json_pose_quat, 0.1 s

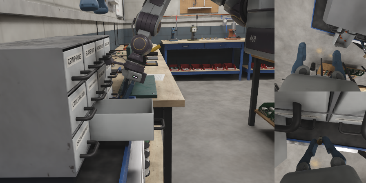R 428 -218 34, 35 13 -93, 35 -94 0, 12. L 426 161 294, 0 0 -100, 0 -100 0, 72. Camera 348 549 261, 4 -96 -26, -100 -4 -3
{"right": {"position": [0.428, -0.218, 0.034], "rotation": [0.034, -0.967, -0.174, -0.185], "gripper": 0.012}, "left": {"position": [0.426, 0.161, 0.294], "rotation": [0.000, -1.000, 0.000, 0.000], "gripper": 0.072}}

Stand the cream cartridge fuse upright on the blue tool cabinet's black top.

{"right": {"position": [0.438, -0.219, 0.004], "rotation": [0.033, -0.966, -0.174, -0.188], "gripper": 0.000}}
